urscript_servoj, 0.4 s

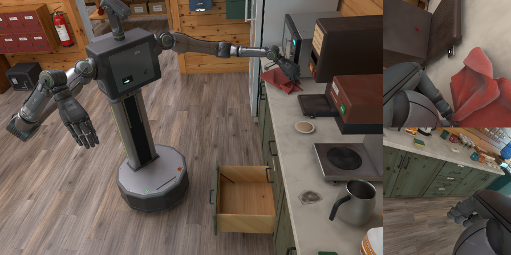R joints 46 72 117 74 -106 38, 568 -450 1247, 0 0 -100, 100 0 0, 114, tips 18 -13 147, 25 124 148, 5 125 149, -15 125 145, -33 123 122. L joints 22 64 57 54 -48 -38, 634 881 936, 6 51 -86, -99 10 0, 0, tips 17 -43 149, 20 -59 149, 7 -52 83, -11 -49 74, -25 -48 67. Torso joints 755. Camera 1554 -623 1947, -64 44 -63, 63 77 -10
servoj([0.8021, 1.2487, 2.0436, 1.2842, -1.8588, 0.6716]) # right
rq_move(0) # right
set_thumb([0.018, -0.013, 0.147]) # right
set_index([0.025, 0.124, 0.148]) # right
set_middle([0.005, 0.125, 0.149]) # right
set_ring([-0.015, 0.125, 0.145]) # right
set_little([-0.033, 0.123, 0.122]) # right
servoj([0.3867, 1.1229, 0.9865, 0.9389, -0.8405, -0.6695]) # left
rq_move(255) # left
set_thumb([0.017, -0.043, 0.149]) # left
set_index([0.020, -0.059, 0.149]) # left
set_middle([0.007, -0.052, 0.083]) # left
set_ring([-0.011, -0.049, 0.074]) # left
set_little([-0.025, -0.048, 0.067]) # left
set_torso([0.755])

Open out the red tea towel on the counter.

servoj([0.8029, 1.2473, 2.0431, 1.2835, -1.8599, 0.6712]) # right
servoj([0.3832, 1.1132, 0.9789, 0.9350, -0.8279, -0.6741]) # left
rq_move(233) # left
set_thumb([0.018, -0.032, 0.148]) # left
set_index([0.018, -0.078, 0.151]) # left
set_middle([0.007, -0.052, 0.088]) # left
set_ring([-0.011, -0.049, 0.076]) # left
set_little([-0.025, -0.047, 0.070]) # left
